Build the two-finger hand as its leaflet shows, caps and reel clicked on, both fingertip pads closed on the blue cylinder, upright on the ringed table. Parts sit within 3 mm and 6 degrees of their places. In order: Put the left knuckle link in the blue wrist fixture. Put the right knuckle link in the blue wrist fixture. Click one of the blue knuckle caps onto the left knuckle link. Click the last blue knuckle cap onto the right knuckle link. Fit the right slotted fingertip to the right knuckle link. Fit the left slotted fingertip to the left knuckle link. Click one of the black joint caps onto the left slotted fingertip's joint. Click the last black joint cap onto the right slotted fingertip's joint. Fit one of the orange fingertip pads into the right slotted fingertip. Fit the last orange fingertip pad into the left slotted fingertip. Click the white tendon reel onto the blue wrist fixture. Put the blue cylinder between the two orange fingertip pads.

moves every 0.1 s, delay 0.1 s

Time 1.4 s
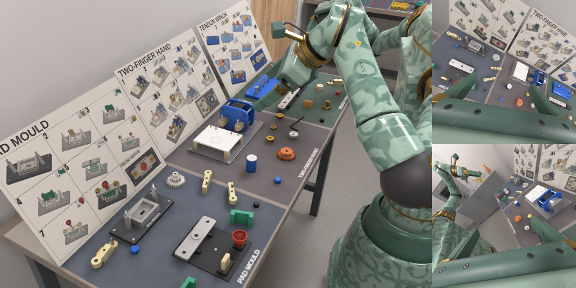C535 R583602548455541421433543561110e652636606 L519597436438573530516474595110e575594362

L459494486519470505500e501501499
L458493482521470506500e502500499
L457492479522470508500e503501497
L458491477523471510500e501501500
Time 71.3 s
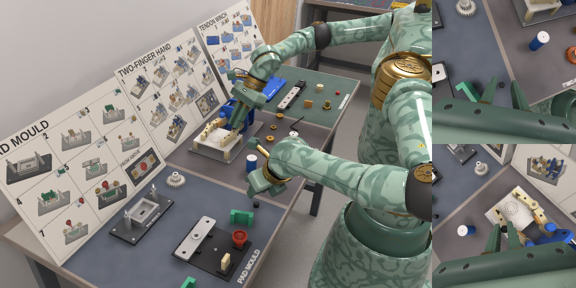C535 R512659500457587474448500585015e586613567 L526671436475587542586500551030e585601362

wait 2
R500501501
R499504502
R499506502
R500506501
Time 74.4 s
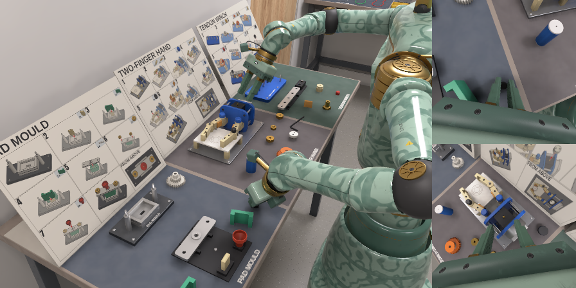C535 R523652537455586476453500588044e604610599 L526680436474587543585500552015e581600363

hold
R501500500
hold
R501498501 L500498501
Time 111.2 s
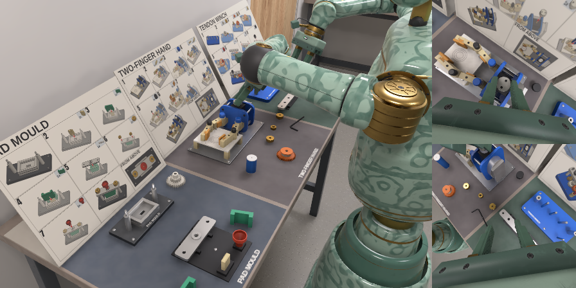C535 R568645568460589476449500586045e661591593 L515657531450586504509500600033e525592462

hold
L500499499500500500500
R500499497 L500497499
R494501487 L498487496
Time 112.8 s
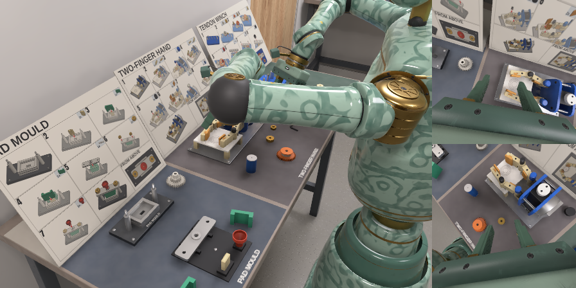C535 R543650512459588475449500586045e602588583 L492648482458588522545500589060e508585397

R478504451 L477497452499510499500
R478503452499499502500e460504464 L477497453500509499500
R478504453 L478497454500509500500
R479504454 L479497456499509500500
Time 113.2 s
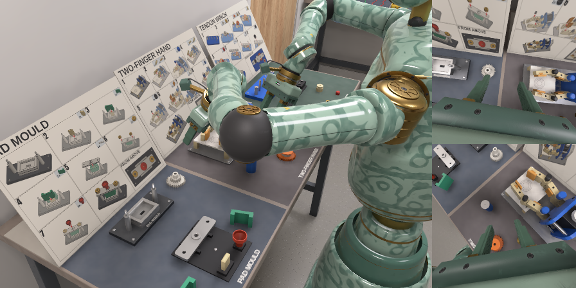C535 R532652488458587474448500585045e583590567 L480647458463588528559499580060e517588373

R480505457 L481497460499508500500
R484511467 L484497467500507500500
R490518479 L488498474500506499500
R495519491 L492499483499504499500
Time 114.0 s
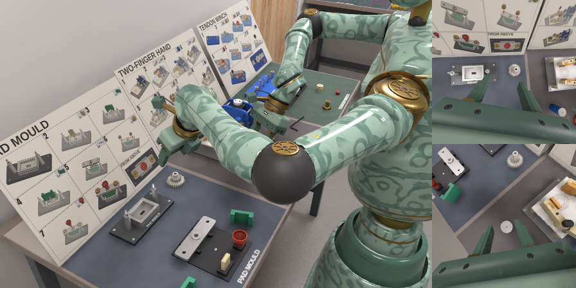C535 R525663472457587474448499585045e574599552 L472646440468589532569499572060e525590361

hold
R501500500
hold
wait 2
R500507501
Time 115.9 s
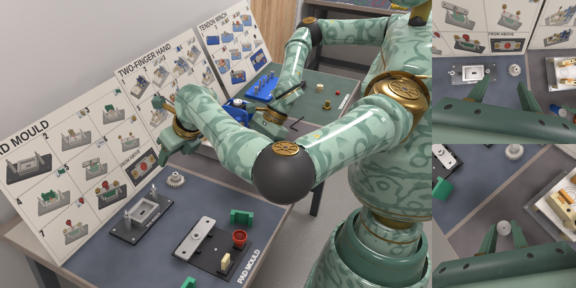C535 R524671473457586474449500586030e574605552 L472646440468589532569499572060e525590361

R499486501
R497473504500499500500
R491470509500495500500
R485472515500490500500
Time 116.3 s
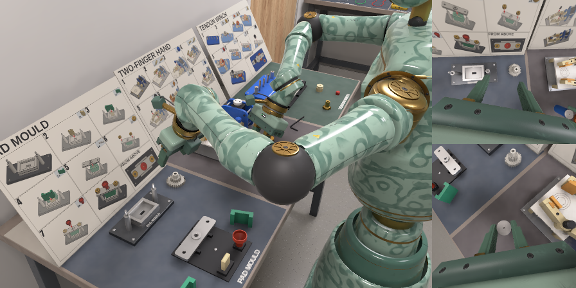C535 R522662475458586473446500584030e575599554 L472646440468589532569499572060e525590361

R477476522500486500500
R472479528500483500500
R470479530500482500500
R470479530500483501500
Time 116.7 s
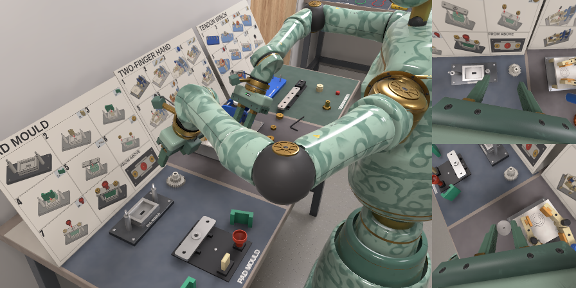C535 R511652486466587464427500569030e578594559 L472646440468589532569499572060e525590361

R471480529500483501500
R474484527500484501500
R481495520500488501500
R488508512501493501500
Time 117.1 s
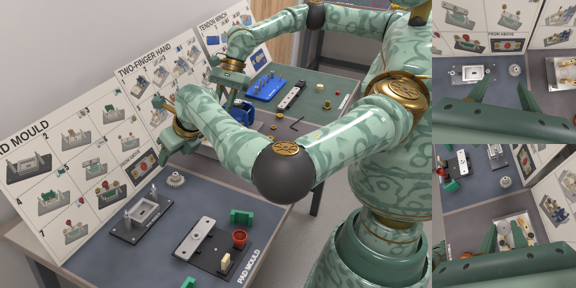C535 R499646498474586456413500550030e577593558 L472646440468589532569499572060e525590361

R495515505501497500500
R500515501
R501511500
R501506500
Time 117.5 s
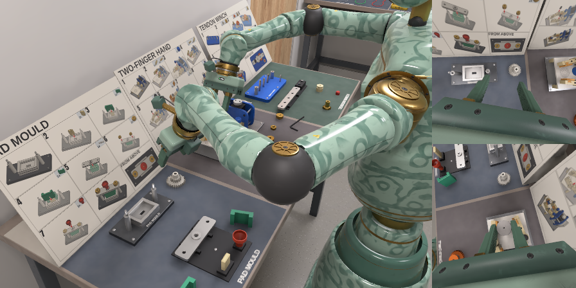C535 R498652499475587457413500549030e576597556 L472646440468589532569499572060e525590361

hold
hold
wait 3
R500505500499500500500
R500511499
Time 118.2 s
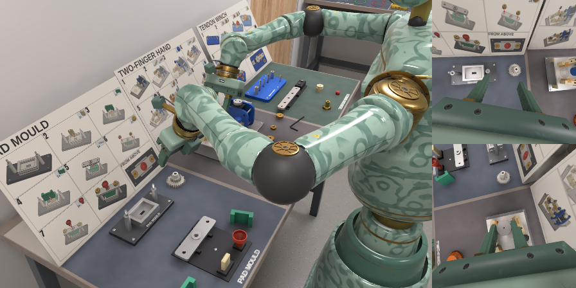C535 R498653499475586456413500549030e576598556 L472646440468589532569499572060e525590361

R501514499499500501500
R501513500
R500510500
R501509500
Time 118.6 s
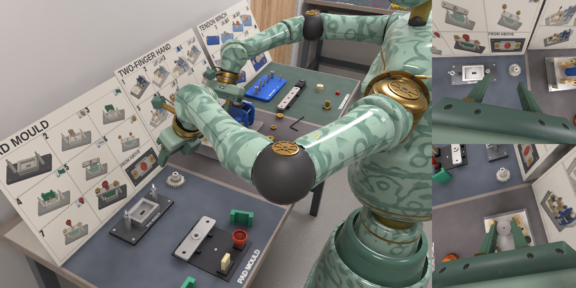C535 R498659499475586455413499549030e576602556 L472646440468589532569499572060e525590361

R501506500
R500503500
R500501500
R501501500500500500540
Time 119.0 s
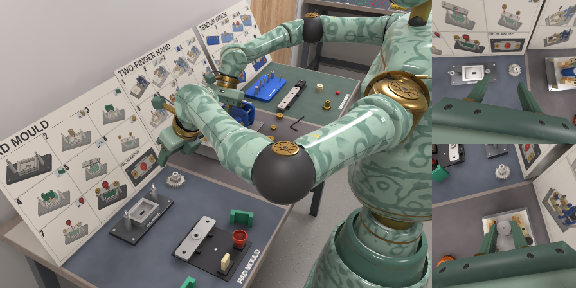C535 R498661499474586455413499549030e576603556 L472646440468589532569499572060e525590361

R501501500500500500540
R500500500500500500540
R500499500500500500536
hold
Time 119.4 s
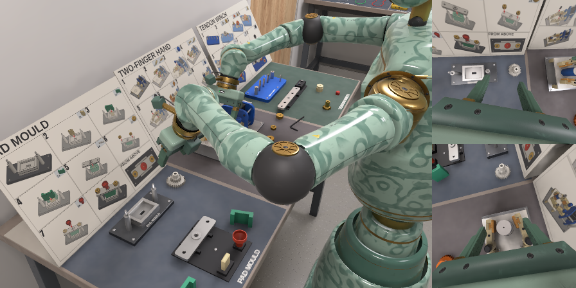C535 R498661499475586455413500549105e576603556 L472646440468589532569499572060e525590361

hold
hold
hold
R496502490
R492505482
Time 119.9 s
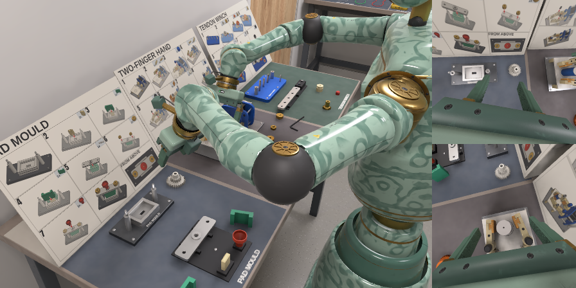C535 R497662497475586455413500549105e575603554 L472646440468589532569499572060e525590361

R493510485
R497514493
R500513499
R501508500
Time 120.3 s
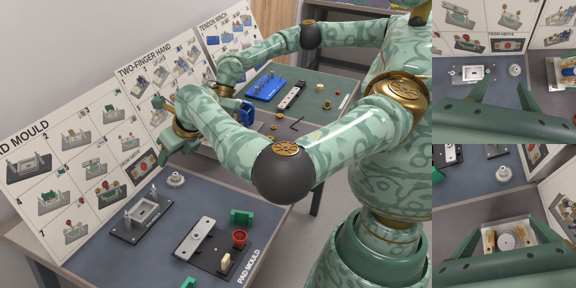C535 R495667493475586455413500549105e573607549 L472646440468589532569499572060e525590361

R500503500
hold
hold
R501499500501499500480
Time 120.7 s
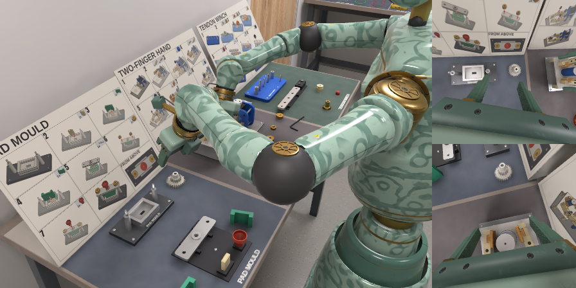C535 R495668493475586455413500549105e573607549 L472646440468589532569499572060e525590361

hold
R500499500500500500500
hold
R501500500
R501500500500500500495
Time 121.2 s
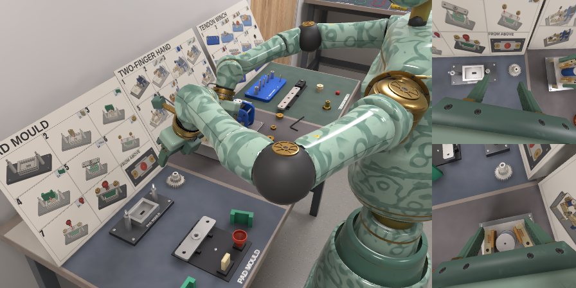C535 R495668493475586456412500548085e573607549 L472646440468589532569499572060e525590361

hold
R500499500500500500496
hold
hold
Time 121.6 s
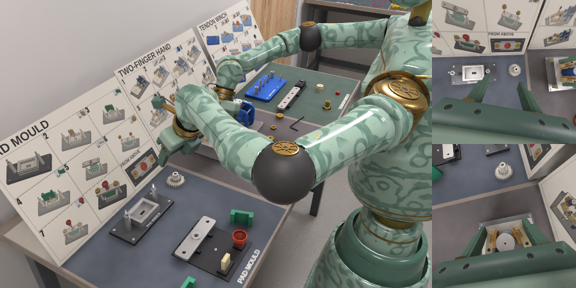C535 R495668493475586456412500548076e573607548 L472646440468589532569499572060e525590361

R501500499500500501496
hold
R501499500500500500500
hold
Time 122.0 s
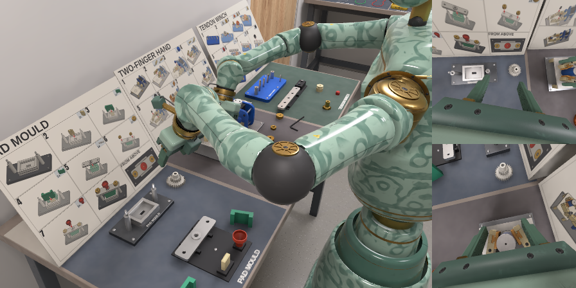C535 R495668493474586456412499548072e573607549 L472646440468589532569499572060e525590361

R500499500500500500497
hold
hold
hold
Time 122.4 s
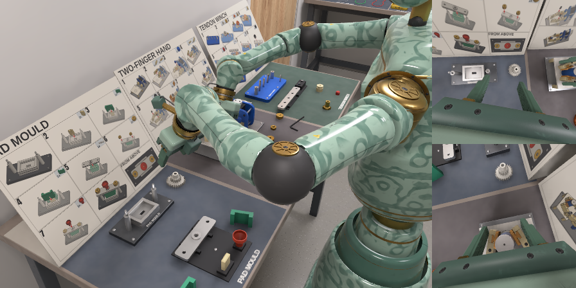C535 R495668493475586456412499548069e573607549 L472646440468589532569499572060e525590361

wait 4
R500500501500501500503
hold
hold
R501499500500500500496
hold
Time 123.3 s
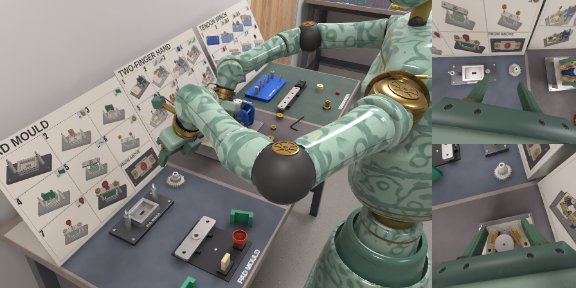C535 R495668493474586456413499549072e573607549 L472646440468589532569499572060e525590361

hold
R500500500
hold
hold
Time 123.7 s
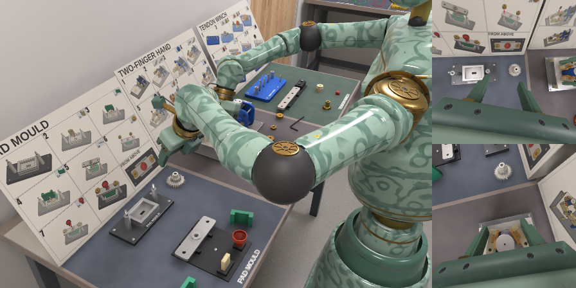C535 R495668493474586456413499549068e573607549 L472646440468589532569499572060e525590361

hold
R501499500500500500529
hold
hold
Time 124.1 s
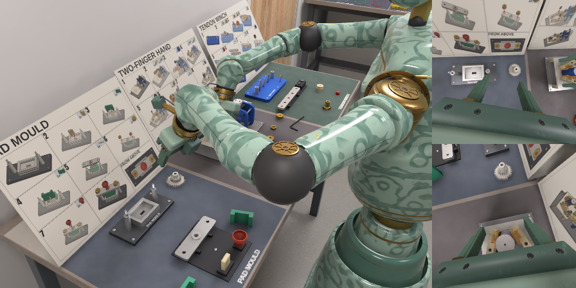C535 R495668493475586456413499549097e573607549 L472646440468589532569499572060e525590361

hold
R500492500
R500479500
R503467501500501500500
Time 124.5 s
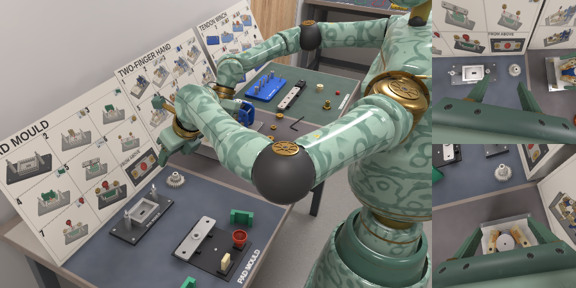C535 R495662493474586456413499549097e573605550 L472646440468589532569499572060e525590361

R508459502500502500500
R516459503500506500500
R525464506500512500500
R530471508500515500500
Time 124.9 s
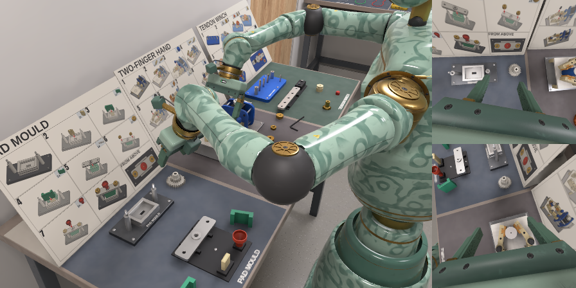C535 R503646495468586460420499560097e578593559 L472646440468589532569499572060e525590361

R531474508500515499500
R529479506499512499500
R523484505499510499500
R517488504500508499500
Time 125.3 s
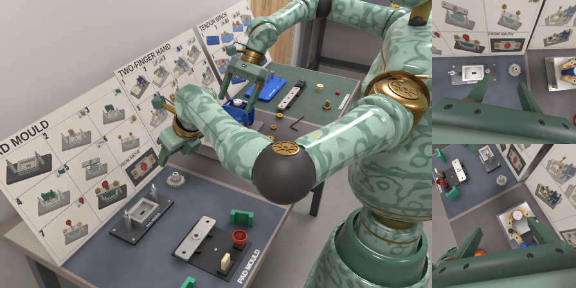C535 R514638498462586465431500573097e585585569 L472646440468589532569499572060e525590361

R511492502500505499500
R507496501 L500499500
hold
R501499500500500500500
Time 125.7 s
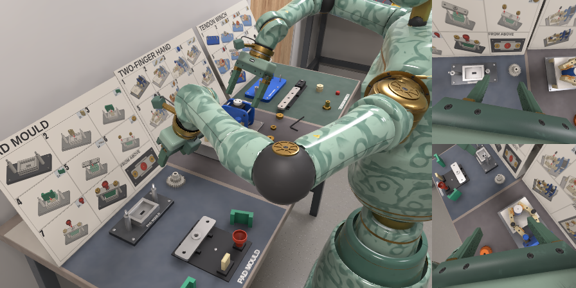C535 R517635499461586467435500576097e587583570 L472646440468589532569499572060e525590361

hold
hold
R500500500
R500500500
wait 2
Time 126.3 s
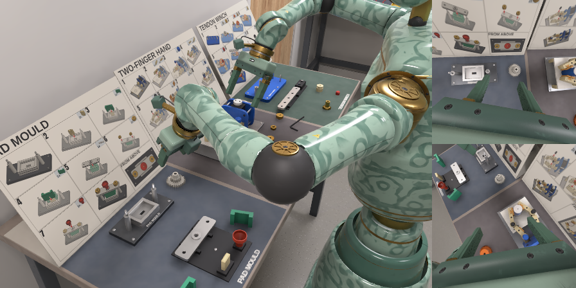C535 R517636499461586467435500576097e587583570 L472646440468589532569499572060e525590361

hold
hold
hold
hold
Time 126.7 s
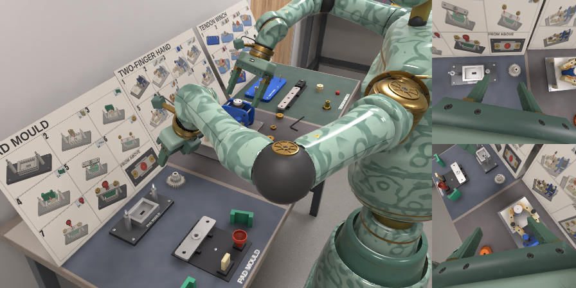C535 R517636499461586467435500576097e587583570 L472646440468589532569499572060e525590361

hold
hold
hold
hold
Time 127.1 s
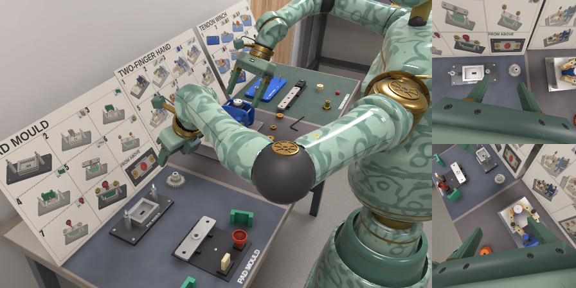C535 R517635499461586467435500576097e587583570 L472646440468589532569499572060e525590361

done
